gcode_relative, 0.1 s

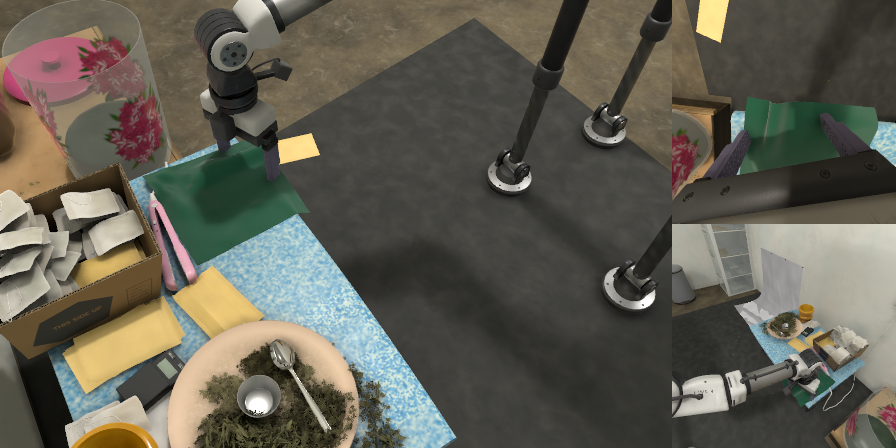R 672 -279 15, 0 3 -100, -35 93 3, 97. Camera 902 362 737, -31 -50 -81, -85 53 -1

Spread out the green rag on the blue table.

G91 G1 X0.0 Y0.0 Z3.0 A0.0 B0.0 C-0.5 S78.0
